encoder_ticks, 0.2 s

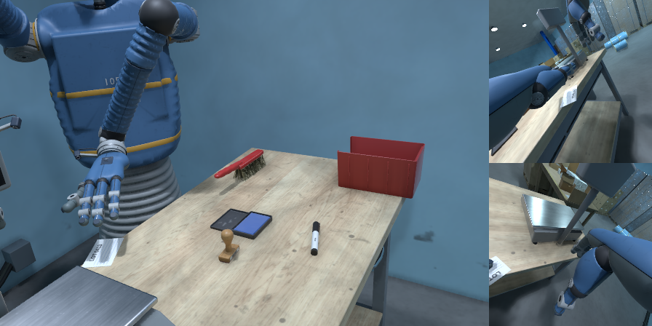R joints 127 3 -1 94 -7 4 5, 804 -290 960, 0 0 -100, 100 0 0, 154, tips 26 -17 196, 37 167 198, 7 168 200, -22 169 194. L joints 102 -11 36 112 26 81 -29, 606 -66 838, 41 -4 -91, -91 7 -41, 47, tips 100 -161 121, 46 -225 159, 8 -242 165, -31 -231 156. Torso joints 332. Camera 1718 123 1439, -90 19 -39, 24 97 -8
3498,2078,2041,3117,1965,2092,2101,154,26,-17,196,37,167,198,7,168,200,-22,169,194,3204,1925,2453,3321,2344,2966,1717,47,100,-161,121,46,-225,159,8,-242,165,-31,-231,156,332

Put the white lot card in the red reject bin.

3498,2078,2041,3117,1965,2091,2101,154,26,-17,196,37,167,199,7,168,200,-22,168,194,3203,1925,2453,3321,2344,2966,1717,101,102,-48,188,38,-179,193,7,-193,194,-25,-198,181,332
